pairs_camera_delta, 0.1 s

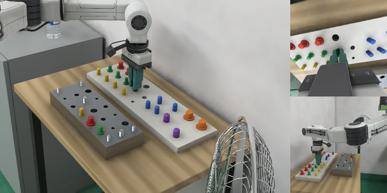R -31 -41 1395, -5 84 53, 59 45 -66, 11. Base. Camera 1560, 5 -84 -54

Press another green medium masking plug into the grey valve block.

position x=-1 y=-19 z=-15 rotation rx=+0.0 ry=+0.0 rz=+0.1 grip=-11 | base forward=+0 left=+0 turn_left=+0.0
